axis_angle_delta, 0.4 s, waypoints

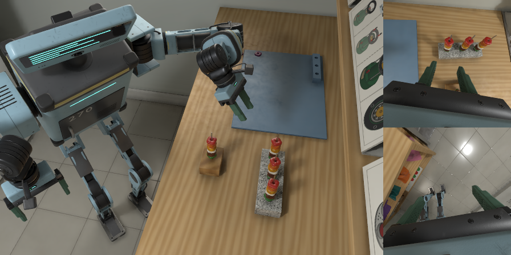R 431 -291 243, 0 0 -100, 0 -100 0, 110. L 531 343 230, 53 23 -82, 40 -92 0, 48. Base. Camera 1048 -246 1055, -53 38 -76, 62 78 -4

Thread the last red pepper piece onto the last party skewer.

right position: 0.0 0.0 0.0
left position: -0.5 -0.2 0.9; rotation: -0.08 0.98 0.17 0.3
base: 0.0 0.0 0.0
